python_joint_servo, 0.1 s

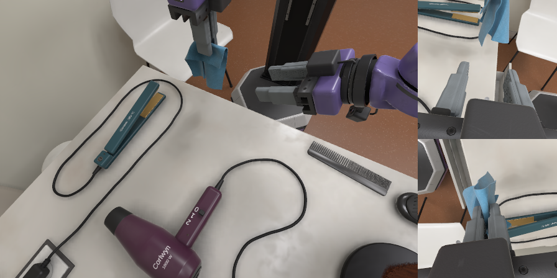R joints 107 11 79 66 -36 -109 -1, 570 -21 983, 0 0 -100, 100 0 0, 9. L joints 101 48 62 85 5 -62 -76, 565 111 935, 0 -88 -47, -100 0 0, 46. Torso joints 691. Camera 830 180 1241, -32 -32 -89, -52 84 -12
right.servo_j([1.866, 0.189, 1.372, 1.154, -0.637, -1.906, -0.024])
right.gripper.move(0.009)
left.servo_j([1.767, 0.839, 1.086, 1.476, 0.085, -1.078, -1.323])
left.gripper.move(0.046)
torso.move(0.691)

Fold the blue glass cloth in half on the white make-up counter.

right.gripper.move(0.008)
left.servo_j([1.759, 0.838, 1.091, 1.473, 0.093, -1.080, -1.329])
left.gripper.move(0.042)
